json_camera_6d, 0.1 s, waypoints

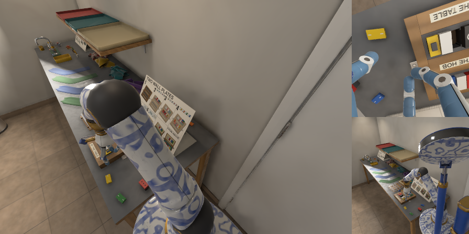R -301 161 746, -2 70 71, 14 -70 70, 39, tips 0 -64 147, 8 5 147, -9 3 146. Base. Head -39 45. Camera 743, 0 -71 -70
{"arm": {"position": [-0.301, 0.161, 0.746], "rotation": [-0.990, -0.110, 0.085, 0.138, -0.702, 0.698], "gripper": 0.039, "thumb": [0.000, -0.064, 0.147], "index": [0.008, 0.005, 0.147], "middle": [-0.009, 0.003, 0.146]}, "base": [0.000, 0.000, 0.000], "head": [-0.677, 0.782]}

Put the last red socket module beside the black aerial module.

{"arm": {"position": [-0.242, 0.201, 0.716], "rotation": [-0.959, 0.198, -0.204, -0.285, -0.679, 0.677], "gripper": 0.039, "thumb": [0.000, -0.064, 0.147], "index": [0.008, 0.005, 0.147], "middle": [-0.009, 0.002, 0.146]}, "base": [0.000, 0.000, 0.000], "head": [-0.677, 0.782]}
